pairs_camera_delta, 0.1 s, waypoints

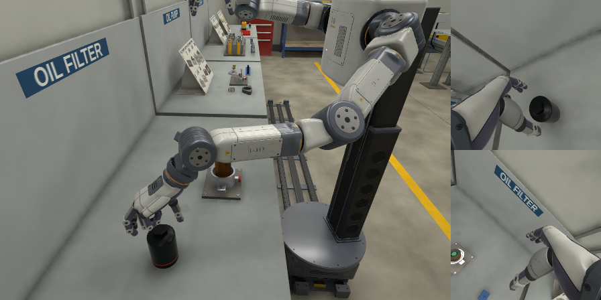R -40 -434 836, 1 84 54, -100 5 -7, 96, tips 15 -12 123, 21 106 124, 4 106 125, -13 107 122, -28 104 102. L -159 170 626, 1 84 54, 96 -17 24, 90, tips 15 6 124, 24 -99 126, 6 -99 126, -10 -40 66, -21 -39 59. Base. Camera 618, -1 -84 -54

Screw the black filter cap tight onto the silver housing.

R: position x=+0 y=+0 z=+0 | L: position x=+1 y=+14 z=+15 rotation rx=-0.1 ry=+0.0 rz=+0.0 grip=-7 thumb thumb_x=+0 thumb_y=-8 thumb_z=+2 index index_x=-1 index_y=+3 index_z=+1 middle middle_x=+0 middle_y=+3 middle_z=+0 ring ring_x=+0 ring_y=+0 ring_z=-2 little little_x=+0 little_y=+0 little_z=-1 | base forward=+0 left=+0 turn_left=+0.0
